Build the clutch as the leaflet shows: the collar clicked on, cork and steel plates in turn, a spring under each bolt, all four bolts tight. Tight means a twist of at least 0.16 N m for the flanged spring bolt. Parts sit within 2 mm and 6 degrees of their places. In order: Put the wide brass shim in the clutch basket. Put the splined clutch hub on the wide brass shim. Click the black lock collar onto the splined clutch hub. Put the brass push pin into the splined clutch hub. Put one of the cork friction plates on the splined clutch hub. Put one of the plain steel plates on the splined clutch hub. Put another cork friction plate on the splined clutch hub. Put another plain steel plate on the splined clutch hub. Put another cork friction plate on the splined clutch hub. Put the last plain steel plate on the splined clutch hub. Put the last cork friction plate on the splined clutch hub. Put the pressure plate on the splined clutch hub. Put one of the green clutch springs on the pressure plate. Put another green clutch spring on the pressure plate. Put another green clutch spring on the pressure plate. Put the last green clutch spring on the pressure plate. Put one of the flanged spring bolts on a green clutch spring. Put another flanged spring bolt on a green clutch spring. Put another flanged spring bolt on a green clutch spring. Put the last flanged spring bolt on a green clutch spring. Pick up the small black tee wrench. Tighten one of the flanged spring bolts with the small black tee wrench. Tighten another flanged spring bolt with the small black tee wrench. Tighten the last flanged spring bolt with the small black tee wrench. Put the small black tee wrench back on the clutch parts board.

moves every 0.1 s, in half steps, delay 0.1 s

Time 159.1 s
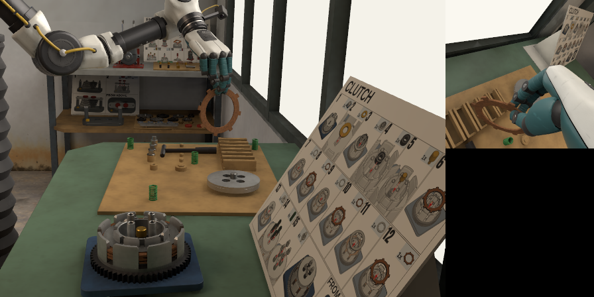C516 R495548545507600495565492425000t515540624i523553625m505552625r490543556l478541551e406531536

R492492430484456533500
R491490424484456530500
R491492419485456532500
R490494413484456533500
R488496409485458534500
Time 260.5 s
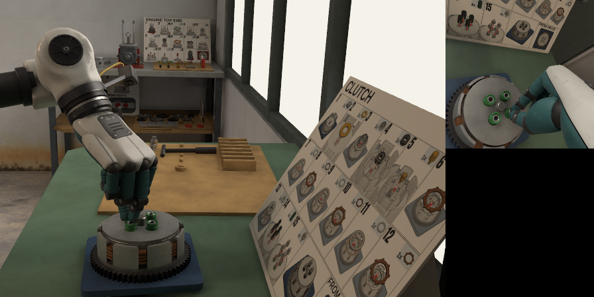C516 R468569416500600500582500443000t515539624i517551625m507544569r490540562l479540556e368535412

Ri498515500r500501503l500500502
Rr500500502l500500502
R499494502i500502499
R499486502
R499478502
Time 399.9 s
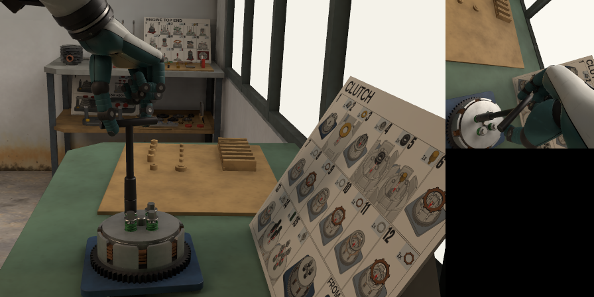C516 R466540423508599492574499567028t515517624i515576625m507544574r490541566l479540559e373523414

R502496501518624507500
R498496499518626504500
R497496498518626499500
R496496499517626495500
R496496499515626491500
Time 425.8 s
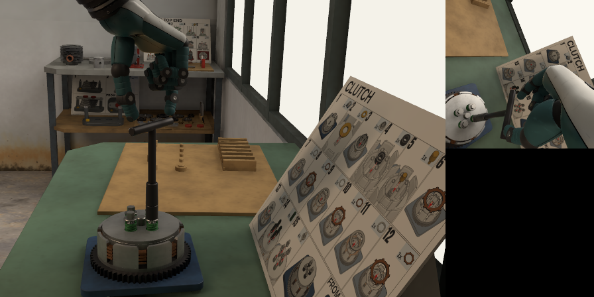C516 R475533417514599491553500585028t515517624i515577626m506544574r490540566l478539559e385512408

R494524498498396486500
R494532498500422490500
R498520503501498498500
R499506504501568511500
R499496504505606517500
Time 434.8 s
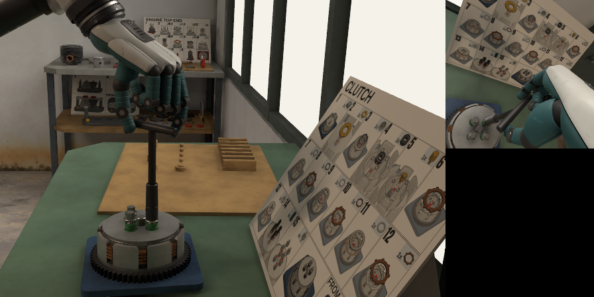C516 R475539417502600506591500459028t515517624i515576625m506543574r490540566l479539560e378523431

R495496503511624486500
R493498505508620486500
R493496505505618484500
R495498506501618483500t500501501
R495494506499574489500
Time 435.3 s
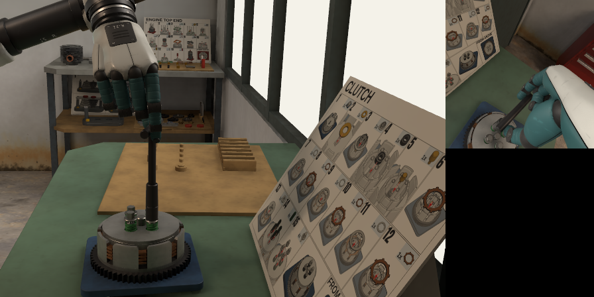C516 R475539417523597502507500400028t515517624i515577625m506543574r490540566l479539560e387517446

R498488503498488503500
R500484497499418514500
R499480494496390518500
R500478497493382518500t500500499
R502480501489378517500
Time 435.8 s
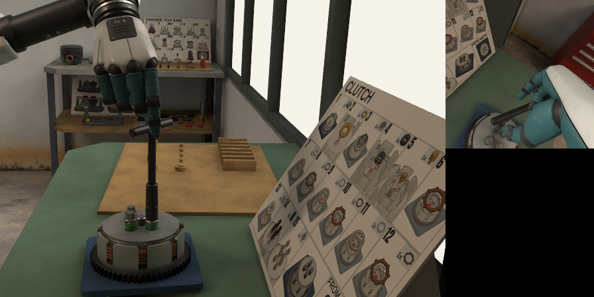C516 R475537417515599507542500409027t515518625i515576625m506543574r490540566l479539560e382521439

R503482505484376513500
R502484507483376509500
R499488507482376506500
R498492506482376503500
R496494505481376498500
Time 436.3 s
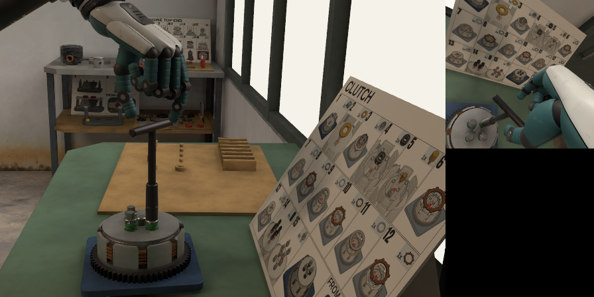C516 R475534417500600499600500496027t515517624i515576625m506543574r490540566l479539560e380521421

R495496503485376493500
R495496503486380492500
R494496501489384488500
R494498501491386485500
R493510499496392486500
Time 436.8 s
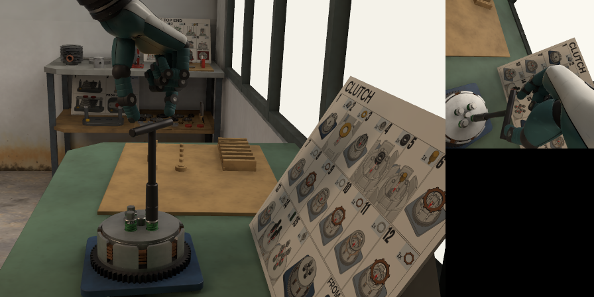C516 R475534417514598490552501586028t515517624i515576625m506543574r490540566l479539560e385512408

R494526498498398486500
R494530498500428490500
R496518502502502501500
R499504504501570511500
R499496504503604515500
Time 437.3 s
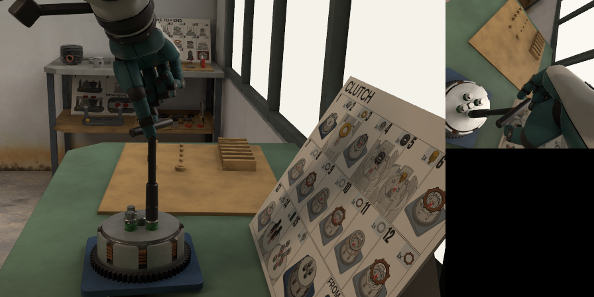C516 R475540417523597498509500600028t515517624i515576625m506543574r490540566l479539560e387509408

R501494506506610515500
R502496504510614513500
R505496504513616510500
R503496502515622507500t501499501
R500496500516624505500
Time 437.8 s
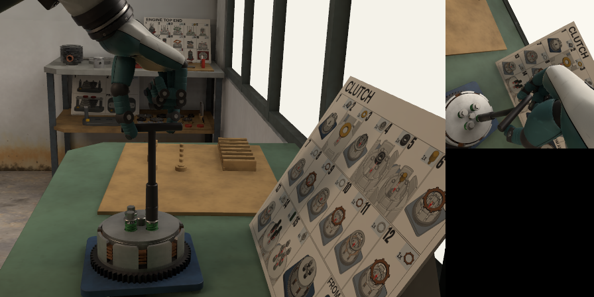C516 R475539417503600493589500546028t515517624i515576625m506543574r490540566l479539560e379520416

R498498499519624502500
R498496499518624497500
R496498499516626492500t500501500
R494496501515624491500
R493496502513624487500
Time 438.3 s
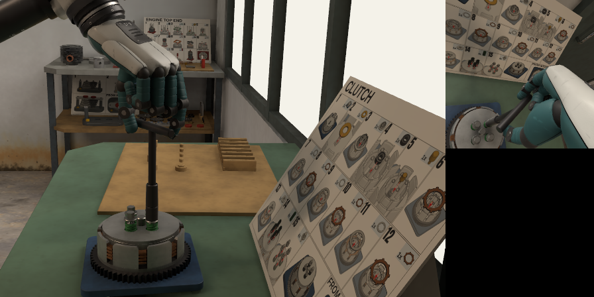C516 R475539417506600508581500442029t515516625i515577625m506543574r490540566l479539560e379523434

R493498505508622486500
R493498505503596487500t501501499
R498496503501550493500
R497496500
hold
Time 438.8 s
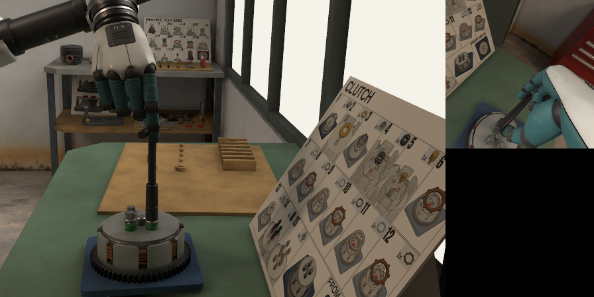C516 R475539417521598504519500402028t515517624i515577625m506543574r490540566l479539560e384519444

R496496502
hold
hold
hold
R498496503
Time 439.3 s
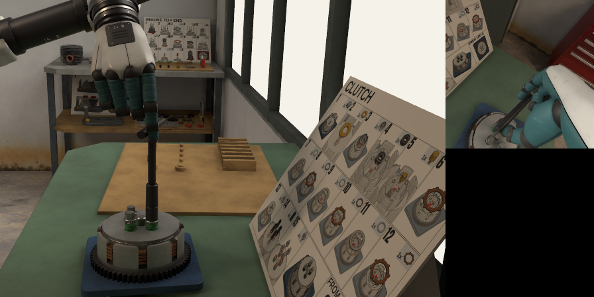C516 R475539417520598504519500402028t515517624i515577625m506543574r490540566l479539560e384519444

hold
R498496503t500501501
R498496503
hold
R498496503498508499500
R496496505501546493500
R495496506500582487500t500500499
R496496505499572489500
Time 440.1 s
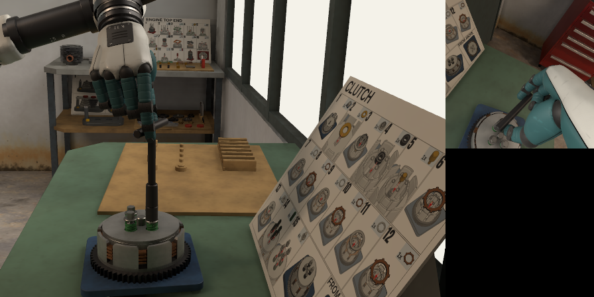C516 R474539418525597497490500401027t515518625i515577625m506543574r490540566l479539560e388515447

R498496503t500499500i499500500
R497496500498508499500t500499500
hold
hold
R497492500502456507500
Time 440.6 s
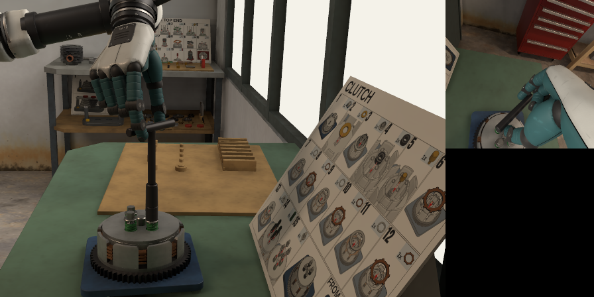C516 R474539417526596492475499403029t515517624i515577625m506543574r490540566l479539560e390513448

R501486498503414512500
R499482494500390516500
R500478497495384516500
R500480500490380515500
R503480502487378513500
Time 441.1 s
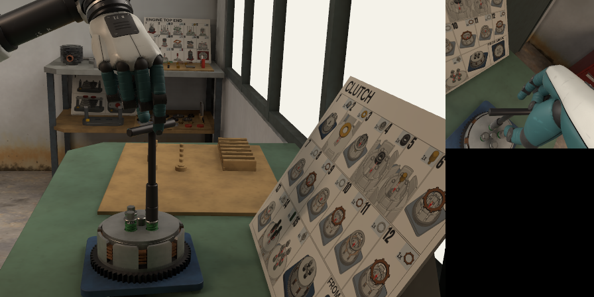C516 R474536417511599509561500420028t515517624i515577625m506543574r490540566l479539560e381522438

R502482504484376510500
R501486506481374508500
R499490504480374502500
R496494505481376498500
R495496503482378493500
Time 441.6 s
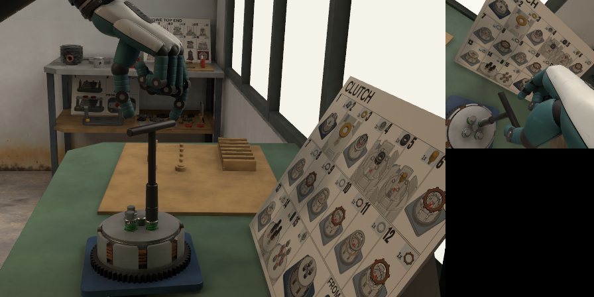C516 R475534417501600496598500519028t515517624i515577625m506543574r490540566l479539560e380520419

R495496503483378492500
R495496503486382489500
R494498501490386487500
R493504499494388485500
R494518498497396485500
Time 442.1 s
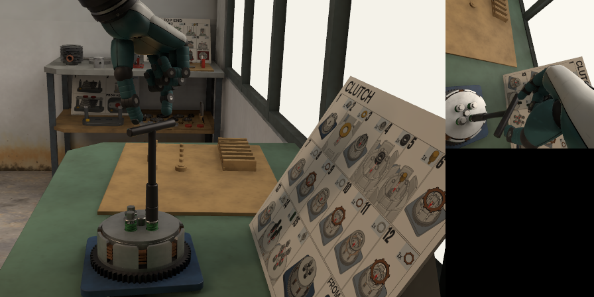C516 R474534418519598493534500594028t515517624i515577625m506543574r490540566l479539560e386511407

R494530498498404486500
R496526499499462494500
R499510504501538506500
R499500504503592515500
R499494504505610517500
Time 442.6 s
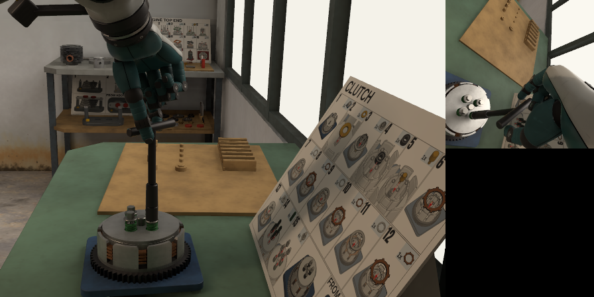C516 R475540417520598495527500596028t515517624i515577625m506543574r490540566l479539560e386511408

R499494504509612515500
R502496504513616513500
R503498502514620511500
R503498500517622508500
R500496500518624504500t501501500
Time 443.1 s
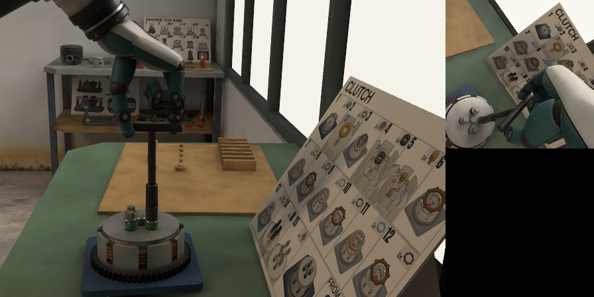C516 R475539417501600496596500526029t515517624i515577625m506543574r490540566l479539560e378521417

R498496499518626499500
R496496499518626497500
R494498501516626492500i501500500
R494498501513624490500
R495498503510622487500
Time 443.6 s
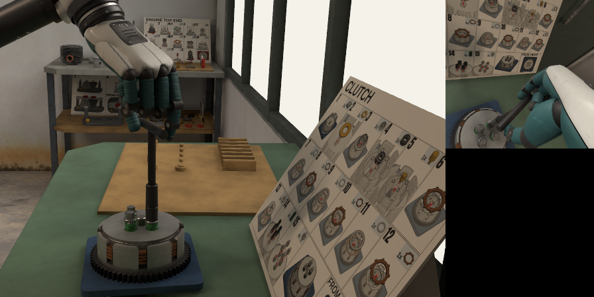C516 R474539417510599509567500426028t515517624i515577626m506543574r490540566l479539560e379523436

R493496505507620485500
R494496508504618482500
R495496506500612484500i499499500
R496492505499544494500
R498486499499456507500
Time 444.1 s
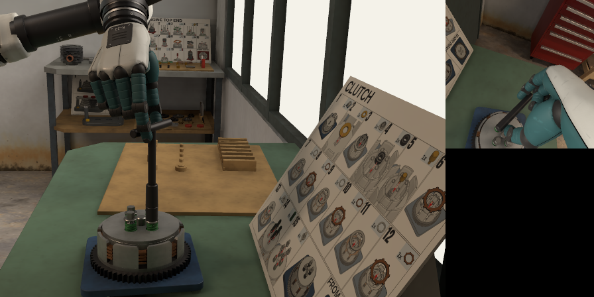C516 R475539418526596497487500401028t515517624i515577626m506543574r490540566l479539560e388515447

R498484496499400517500
R498478496493384518500
R501478498490380515500
R503480502487378513500
R503484505484378510500
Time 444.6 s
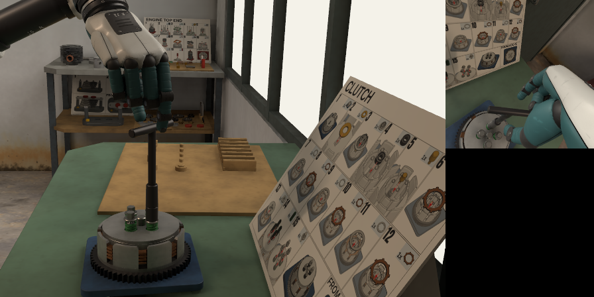C516 R474535417507599508575500434027t515517624i515576626m506543574r490540566l479539560e380522434

R502486507481376508500
R499488507481374505500
R498492506482376501500
R495496503484378495500
R495496503485378490500
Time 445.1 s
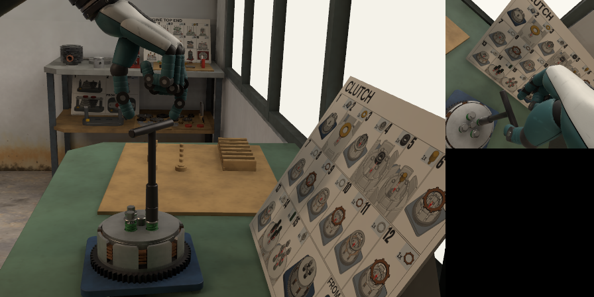C516 R475534418503600493593500538027t515517624i515576626m506543574r490540566l479539560e380519416

R493496502486382489500
R493496502490384487500
R494502501494388485500
R496516499497396485500
R494530498498402486500
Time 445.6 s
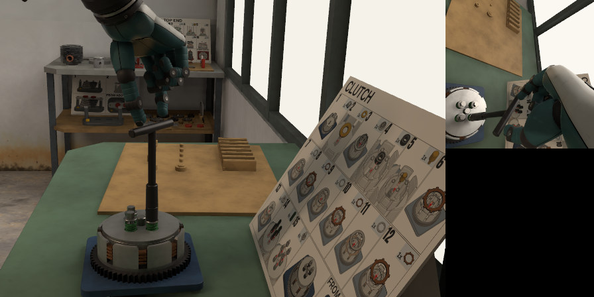C516 R475536417522597496518500598027t515517624i515576626m506543574r490540566l479539560e388509407

R494526501501454493500
R499512504501532506500
R499500504502588514500
R499494504505608517500
R499494504509614515500
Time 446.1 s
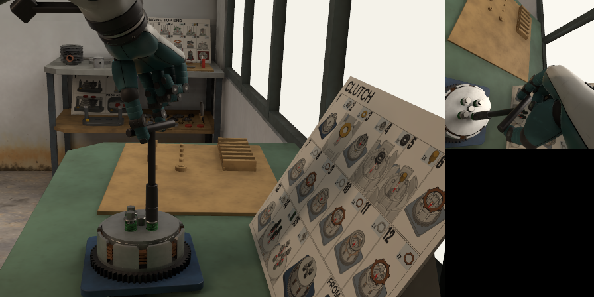C516 R474539417516598493543500590028t515517624i515576626m506543574r490540566l479539560e384513408

R502496504513616513500t499499500
R503498502514620511500
R504496501517622508500t500499500
R502496501518624504500
R498496499517624501500
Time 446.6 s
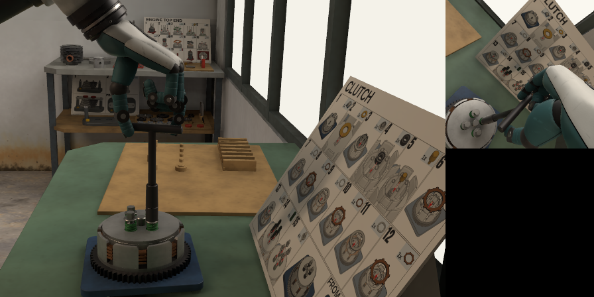C516 R475539418501600500600499507028t514516624i515576626m506543574r490540566l479539560e378522420

R496496499517626498500
R496496499516626492500
R494498501514626488500t501501500
R493498502511624486500
R493498505508622486500
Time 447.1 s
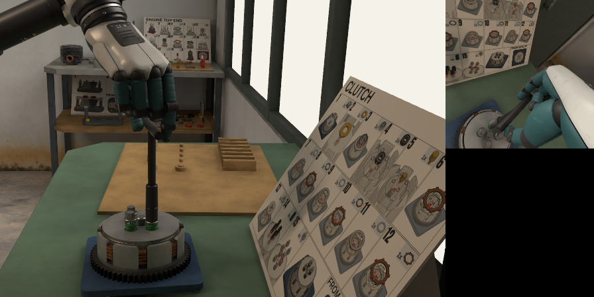C516 R474540417514599509551501414028t515517624i515576626m506543574r490540566l479539560e380522439

R495496506504618485500
R495496506500612484500
R496492505498550493500
R497486500498466506500i501500500
R498482496499404514500
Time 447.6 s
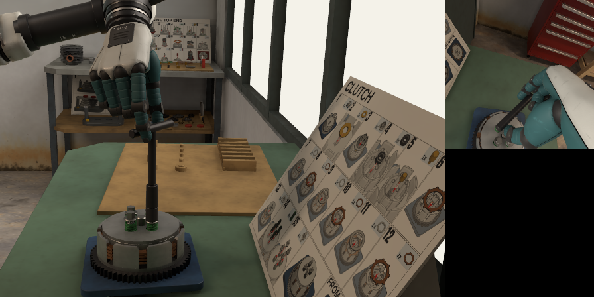C516 R475539418524597500499500400028t515517624i515576626m506543574r490540566l479539560e386517446

R498480496495386516500
R501478498490380515500
R503480502488378516500
R503482505486376512500i499500500
R502486507484376508500
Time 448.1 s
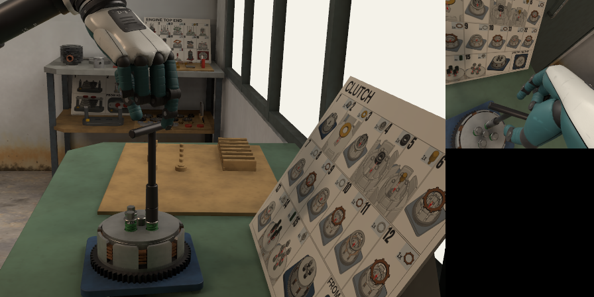C516 R475535417503600507587500450028t515517624i516576626m506543574r490540566l479539560e380522431

R499488504482376503500
R496492505480376499500
R496494505481376495500
R495496506483378492500
R495496503487382490500
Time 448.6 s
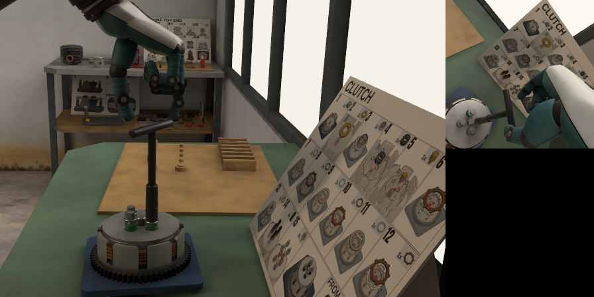C516 R475534418505599491584500554028t515517624i515577626m506543574r490540566l479539560e381517413

R493498502490384487500
R493500499492386484500
R494514498497392485500
R495528496500400484500
R496528499502426488500
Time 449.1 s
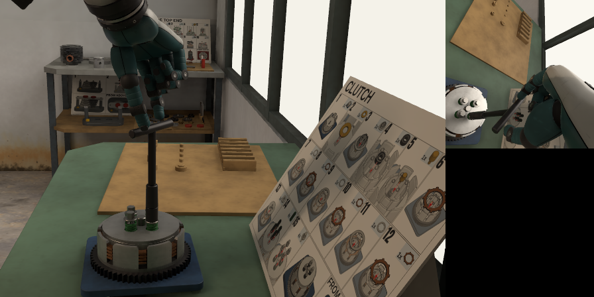C516 R474537417525597500502500600028t515517624i515577626m506543574r490540566l479539560e390507408

R496512502501460493500
hold
hold
hold
R496498502
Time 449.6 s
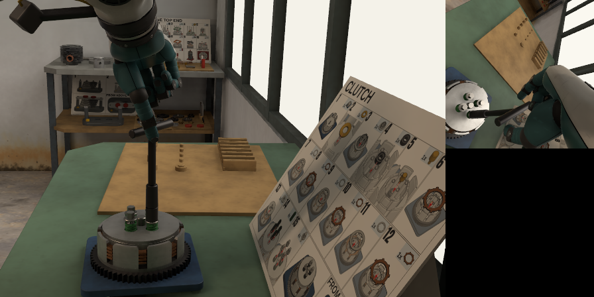C516 R474539417528596505485499599028t515517624i515577626m506543574r490540566l479539560e392504409

hold
hold
R499496502500504500500
R499496502499520504500
R499496502498548509500
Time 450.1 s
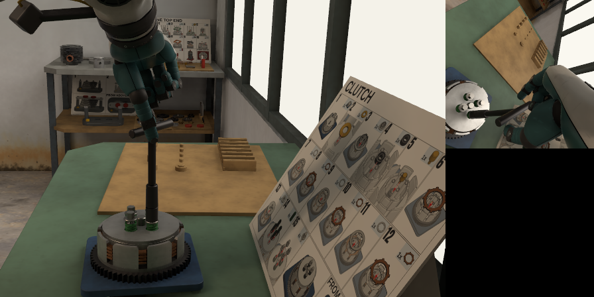C516 R474540417526596503490499600028t515517624i515577626m506543574r490540566l479539560e391505409

R499496504498570512500
R501496506500580513500
R501496506504578511500
R501496506505568509500
R500496503505562507500
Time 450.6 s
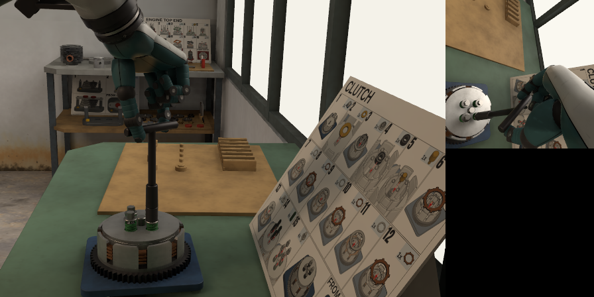C516 R475540417514599491552500586028t514517624i515577626m506543574r490540566l479539560e383514409

R500496503505560507500
R499496502503546505500
R499496502502524501500t504501500
R499496502500508500500
Rt506501500
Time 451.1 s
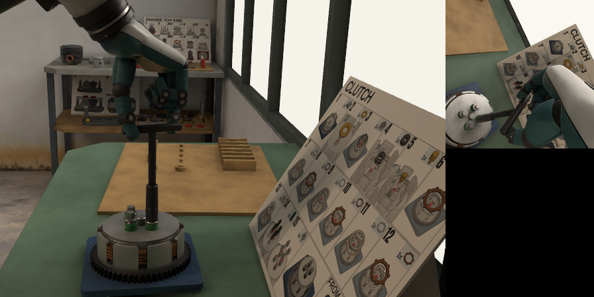C516 R475540418507599491575500566029t511516624i516577626m506543574r490540566l479539560e380517412

Rt507502500
hold
Rt508502500i498499499
R497494500t508502501
hold
Rt508503501
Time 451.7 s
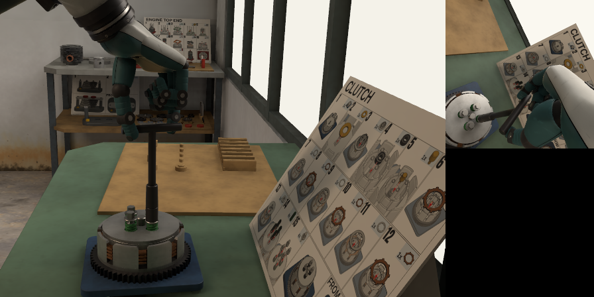C516 R475540417507599491575501566029t514516624i515577625m506543574r490540566l479539560e380517412

Rt508503500
hold
hold
hold
R498494503497472495500t507497499i498504500
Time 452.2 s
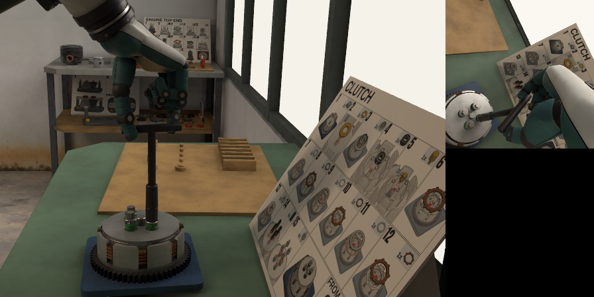C516 R475540417507599491575501566028t515517625i515577625m506543574r490540566l479539560e380517412

R499492502496448492500t507483500i498518500
R500492500503456502500t506471499i499528499
R500494500512482514500t499473498i500524498
R502494501513518516500t494487499i502510499
R500496500510548510500t493499500i502500500
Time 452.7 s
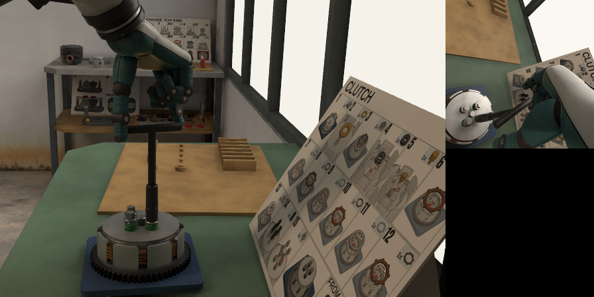C516 R475539417506600496556500583070t521489623i513605624m506543574r490540566l479539560e386511409

R496496502506564505500i501498501
R496496502505566504500
R499496502503554502500
R500496503502538501500
R499498502500520500500
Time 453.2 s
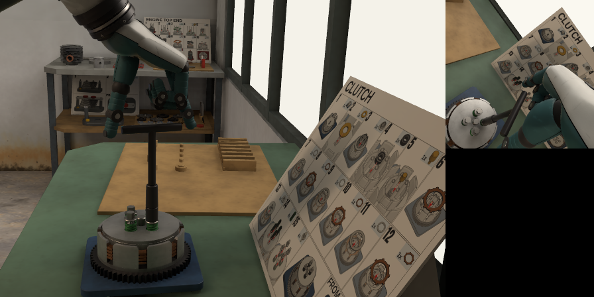C516 R475539417500600500589500546067t515491624i515603625m506543574r490540566l479539560e380518412

hold
hold
hold
R498494503t500506501i500495501
hold
Rt500505500i500495500
